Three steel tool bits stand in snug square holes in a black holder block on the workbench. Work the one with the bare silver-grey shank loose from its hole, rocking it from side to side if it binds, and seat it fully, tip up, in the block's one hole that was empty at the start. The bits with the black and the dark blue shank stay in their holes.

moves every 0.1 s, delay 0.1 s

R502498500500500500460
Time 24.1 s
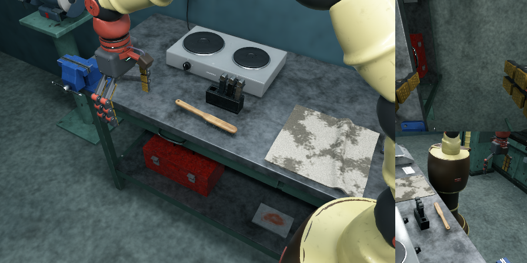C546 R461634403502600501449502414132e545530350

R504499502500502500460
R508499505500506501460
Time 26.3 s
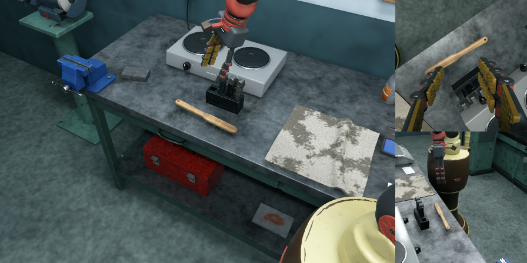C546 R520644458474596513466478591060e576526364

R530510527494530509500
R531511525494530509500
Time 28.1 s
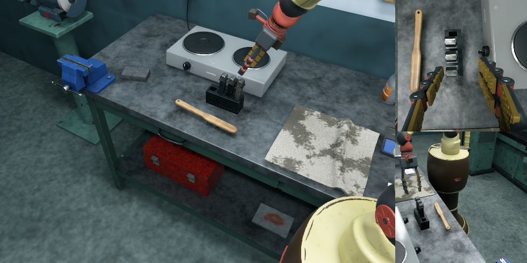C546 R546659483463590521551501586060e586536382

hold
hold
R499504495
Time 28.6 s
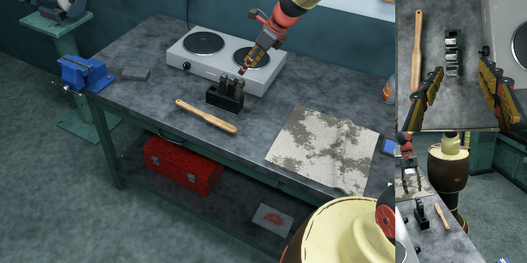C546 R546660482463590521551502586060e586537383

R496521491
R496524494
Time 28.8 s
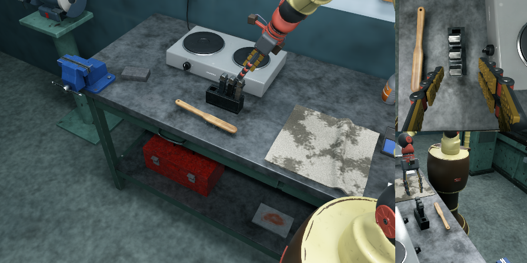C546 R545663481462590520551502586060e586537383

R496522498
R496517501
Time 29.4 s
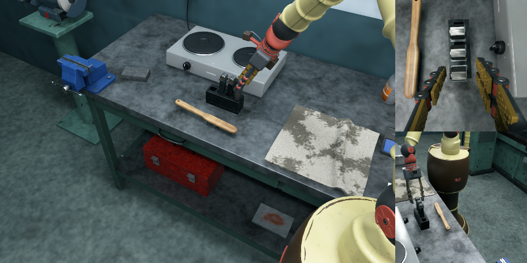C546 R543676480462590520551502586048e584543388

hold
R500499499
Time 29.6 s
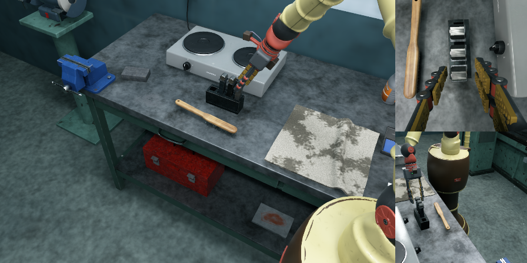C546 R543675480462590520551502586048e584543388

hold
hold
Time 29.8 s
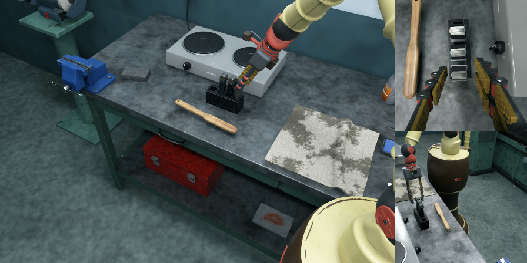C546 R543676480462590520551502586048e584543388

hold
R500498498500500500462
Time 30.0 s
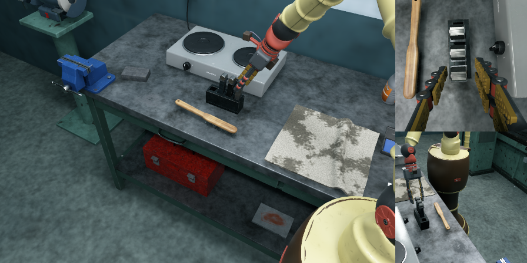C546 R543676480462590520551502586048e584543388

hold
hold
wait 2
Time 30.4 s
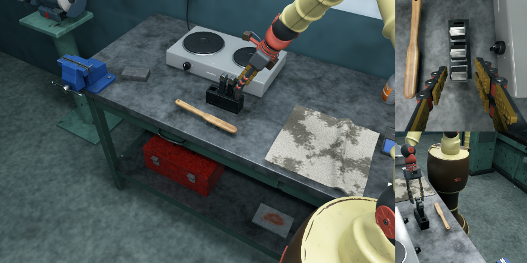C546 R543676480462590520551502586048e584543388

hold
hold
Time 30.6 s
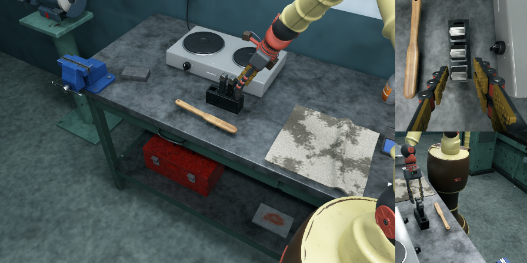C546 R543676480462590520551502586040e584543388

hold
hold
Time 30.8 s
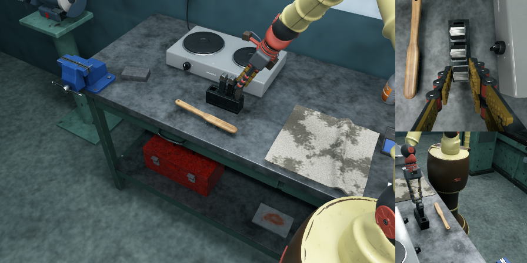C546 R543676480462590520551502586028e584543388

hold
hold
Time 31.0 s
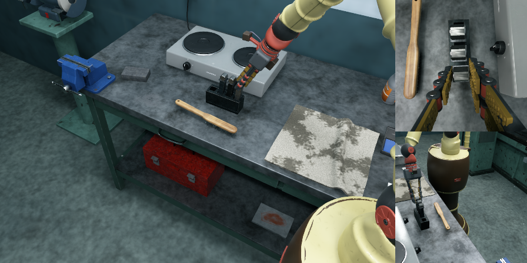C546 R543676480462590520551502586027e584543388

hold
R500495498500500499500
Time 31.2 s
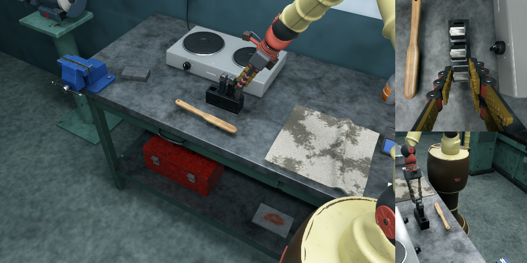C546 R543676480462590520551502586027e584543388

R500491498499500498500
R499486499499500498500
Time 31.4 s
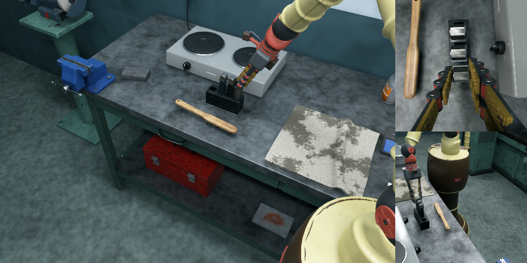C546 R543675480463591520551502586027e583543388

R499484500499500498500
R499482499
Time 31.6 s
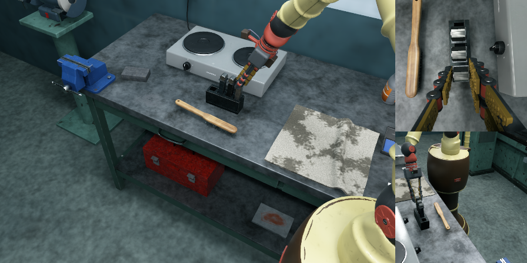C546 R542674480464591519551502586027e583542387

R500478499
R500475499500500500500
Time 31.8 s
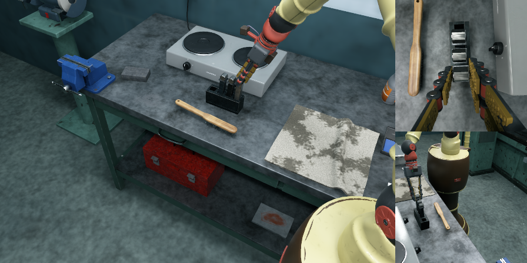C546 R542670480465592518551502586027e583541386

R500473500
R499473498
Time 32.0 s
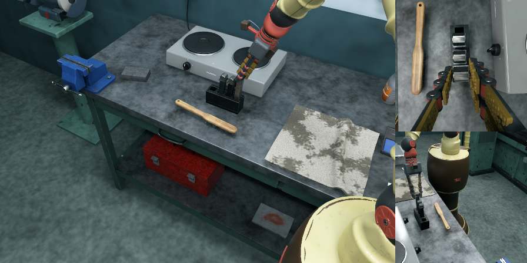C546 R542666480465592518551502586027e583539384

R498474494
R495478487
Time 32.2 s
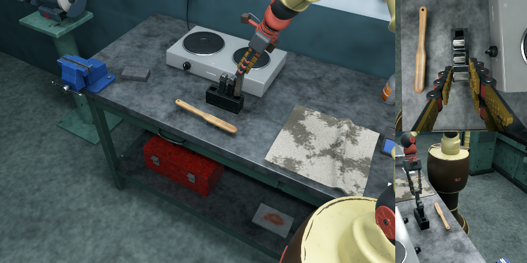C546 R542660480465592518551502586027e583536382

R490483479
R483490479
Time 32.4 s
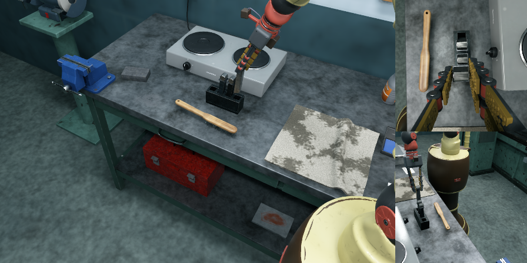C546 R541656478465592518551502586027e583534379

R475494489498500501500
R469496503496500502500
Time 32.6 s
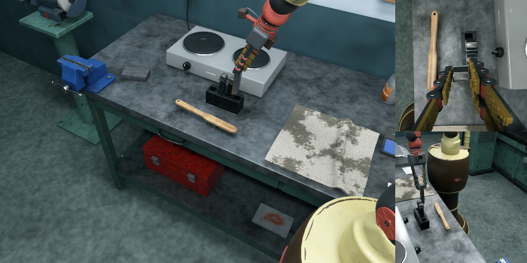C546 R537654473465592519551502586027e582531375

R467497517496500503500
R469498524496500503500
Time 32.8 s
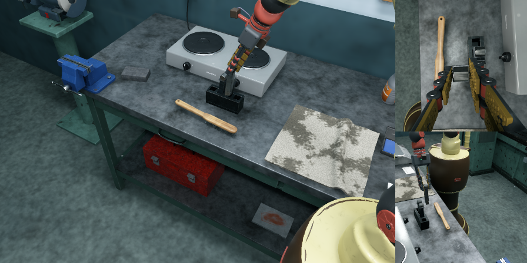C546 R531654473465592516551505586027e579533377

R474499525497500503500
R483499524498500503500
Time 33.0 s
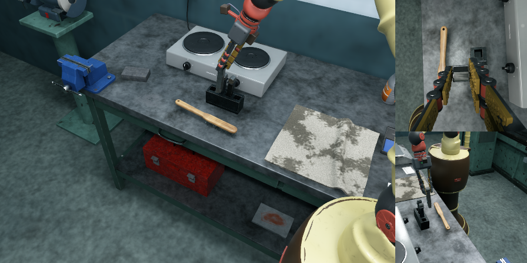C546 R523654479463592512551509586027e576537383

R494499522
R504500521
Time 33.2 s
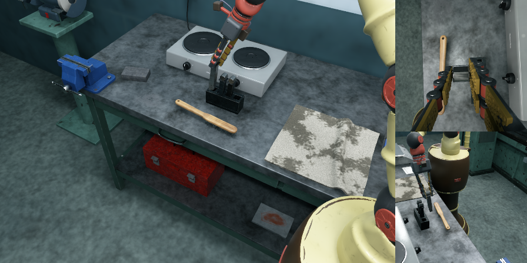C546 R519655485462592510550512586027e574542388

R510501520
R511503517
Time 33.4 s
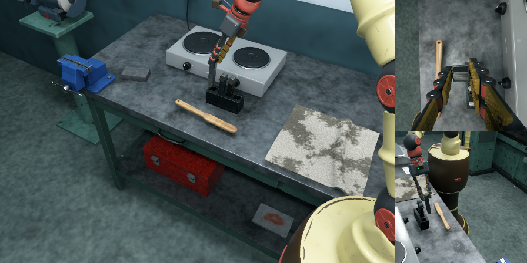C546 R519655490461592510550512586027e574545392

R509506511
R505508505
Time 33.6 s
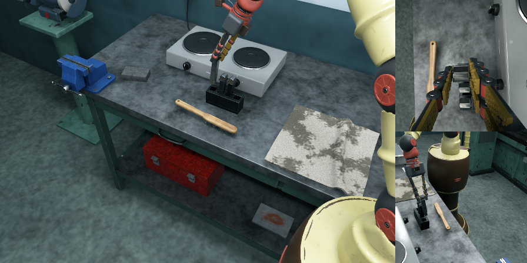C546 R521657494461592510550512586027e575547395

R502509501
R500506499
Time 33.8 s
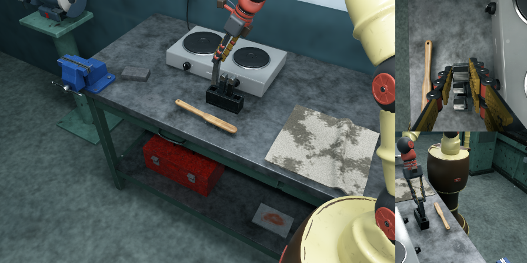C546 R522659496461592510550512586027e575549396

hold
R501497498
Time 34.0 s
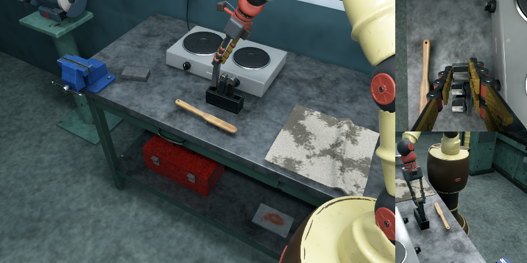C546 R522661496461592510550512586027e575550397

R501496498500500501500
R501497498
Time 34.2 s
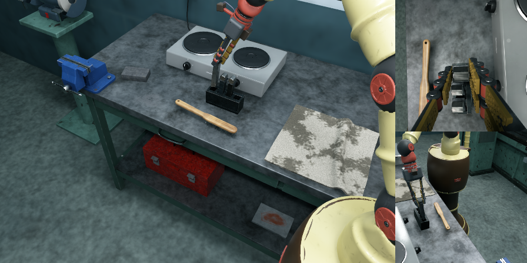C546 R522661496461592510550512586027e575550397

hold
hold
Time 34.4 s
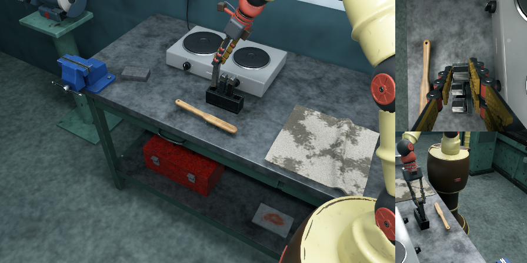C546 R522661496460591510550512586027e575550397

R501499498
R501502498
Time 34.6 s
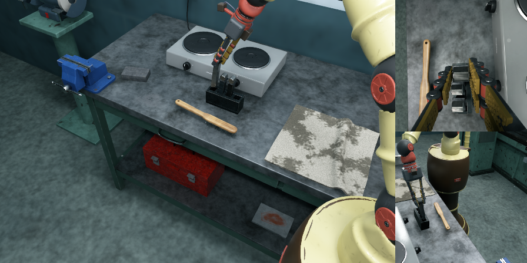C546 R522661496460591510550512585027e575550397

R500504498
R499505498
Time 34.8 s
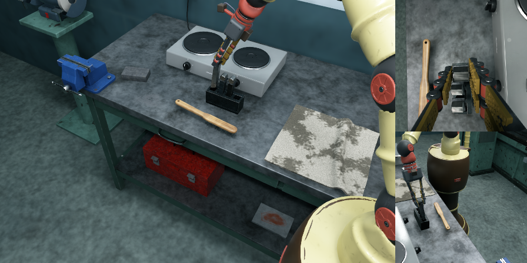C546 R522663496460591510550512586027e575551398

R499505498
R499505497
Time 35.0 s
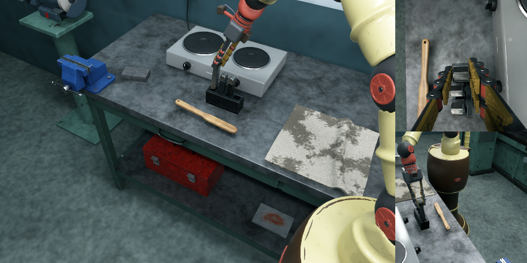C546 R522664496460591510550512586027e574552398

R499505496
R499507495
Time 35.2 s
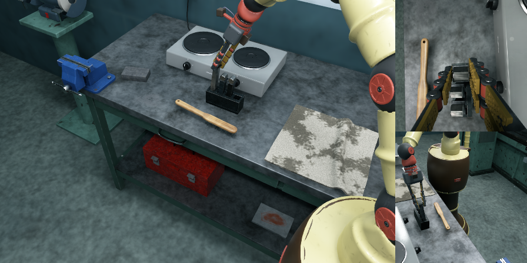C546 R522666496460591510550513585027e574552399

R500507496
R501506498
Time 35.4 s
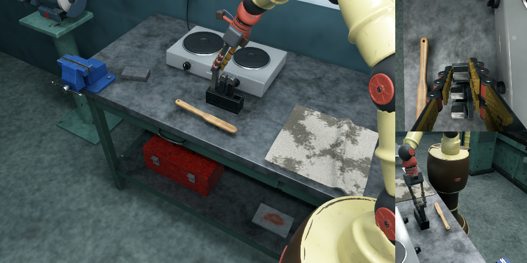C546 R521668495460591510550512585027e574553399

R501503498
hold
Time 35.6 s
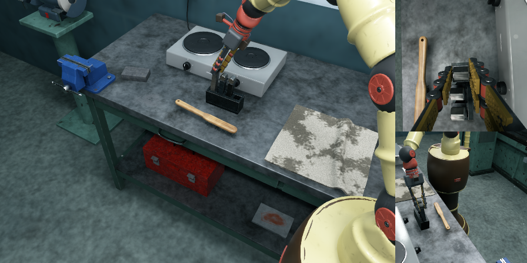C546 R521670495461591510550512586027e574554399

hold
hold
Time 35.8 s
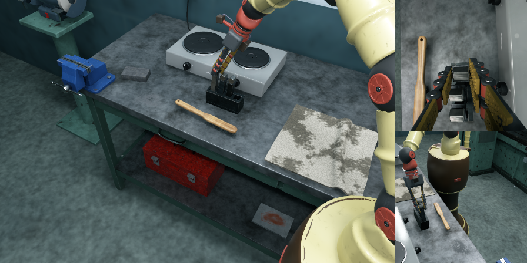C546 R522671495460591510550512586027e574554399

R500498497501500499500
R499500497502500498500
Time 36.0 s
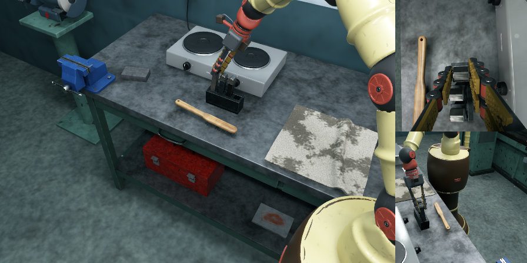C546 R521671495460591511550512586027e574554399

R499502496502500498500
R499503496503500498500
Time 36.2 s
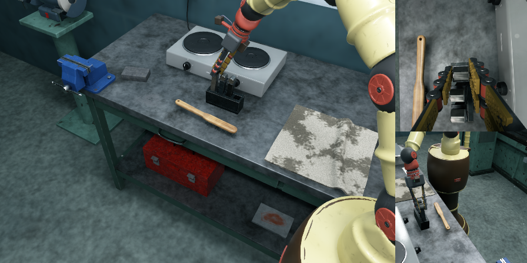C546 R521672495462592512551510586027e573554399

R499504496504500498500
R499504496503500498500
